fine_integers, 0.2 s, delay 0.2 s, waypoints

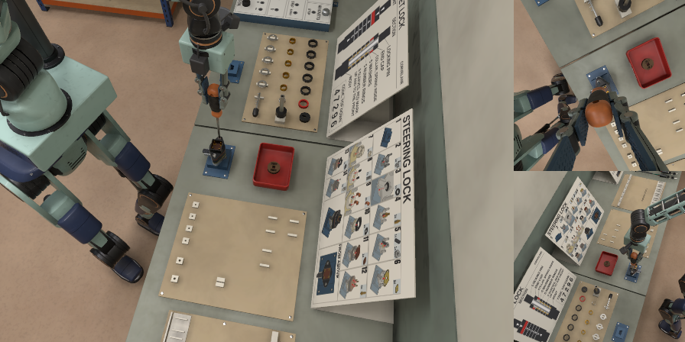R 376 228 1045, 0 0 -100, 99 15 0, 31. Base. Camera 762 -244 1768, -24 42 -87, 87 50 0
37637,22783,104477,-20427,-23816,16,3088,0,0,0

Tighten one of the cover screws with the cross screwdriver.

37637,22783,104877,-20737,-23547,15,2152,1,22,0
